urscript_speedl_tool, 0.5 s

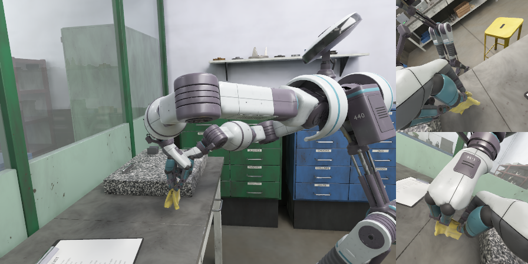R -102 438 1139, -24 96 -17, -96 -21 17, 0, tips 22 49 153, 26 69 155, 9 56 78. L -111 428 1075, -23 97 0, -96 -23 18, 0, tips 22 -47 153, 25 -67 154, 9 -56 79. Camera 1401, -1 19 98, 100 4 0

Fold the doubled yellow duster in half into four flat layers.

speedl(in_tool([-0.014, 0.125, 0.042, -0.23, 0.00, -0.06]), a=5) # right
rq_move(254) # right
set_thumb([0.000, 0.000, 0.000]) # right
set_index([0.000, 0.000, 0.000]) # right
set_middle([0.000, 0.000, 0.000]) # right
speedl(in_tool([-0.008, 0.125, 0.044, -0.24, -0.02, 0.00]), a=5) # left
rq_move(254) # left
set_thumb([0.000, 0.000, 0.000]) # left
set_index([0.000, 0.000, 0.000]) # left
set_middle([0.000, 0.000, 0.000]) # left
